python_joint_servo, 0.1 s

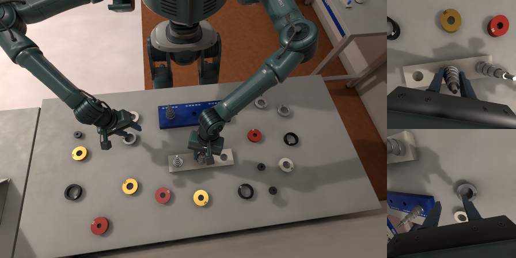R joints 97 60 -124 105 -72 52 22, 410 -249 71, -6 35 -94, 16 -92 -35, 50. L joints 93 8 -121 76 -91 51 52, 540 1 65, 23 -10 -97, -34 -94 2, 35. Torso joints 465. Base. Camera 729 -79 787, -39 8 -92, 13 99 3
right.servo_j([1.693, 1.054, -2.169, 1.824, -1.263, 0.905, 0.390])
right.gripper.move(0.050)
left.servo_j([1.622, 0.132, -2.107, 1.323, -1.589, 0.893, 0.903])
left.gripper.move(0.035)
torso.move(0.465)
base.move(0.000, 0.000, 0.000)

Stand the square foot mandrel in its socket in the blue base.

right.servo_j([1.693, 1.056, -2.170, 1.826, -1.264, 0.904, 0.391])
left.servo_j([1.698, 0.144, -2.077, 1.413, -1.574, 0.943, 0.957])
left.gripper.move(0.021)
